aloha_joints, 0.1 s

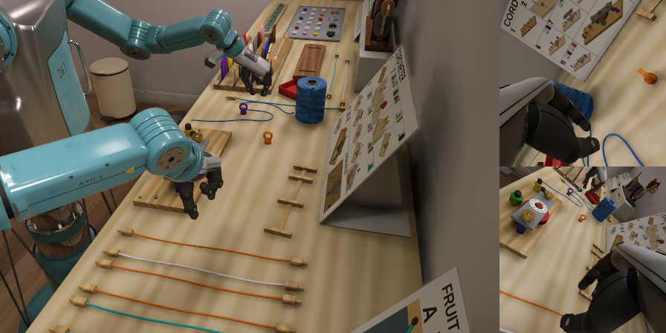R joints -4 81 1 119 96 -53 -30, 390 -340 152, 0 0 -100, 62 79 0, 25, tips 15 19 124, 15 75 125, 7 43 74. L joints 48 23 -41 92 20 -78 12, 591 171 105, 10 24 -97, -93 38 0, 4, tips 15 -33 124, 15 -61 126, 7 -43 74. Torso joints 325. Base. Camera 376 -909 643, 14 79 -59, 98 -18 -1
[0.833, 0.396, -0.714, 1.610, 0.355, -1.355, 0.214, 0.05, 0.015, -0.033, 0.124, 0.015, -0.061, 0.126, 0.007, -0.043, 0.074, -0.072, 1.407, 0.026, 2.070, 1.667, -0.930, -0.529, 0.26, 0.015, 0.019, 0.124, 0.015, 0.075, 0.125, 0.007, 0.043, 0.074, 0.325, 0.000, 0.000, 0.000]

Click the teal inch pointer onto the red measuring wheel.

[0.836, 0.448, -0.729, 1.612, 0.301, -1.337, 0.182, 0.15, 0.016, -0.025, 0.124, 0.015, -0.069, 0.126, 0.006, -0.043, 0.073, -0.072, 1.407, 0.026, 2.071, 1.667, -0.930, -0.529, 0.26, 0.015, 0.019, 0.124, 0.015, 0.074, 0.125, 0.007, 0.043, 0.074, 0.325, 0.000, 0.000, 0.000]
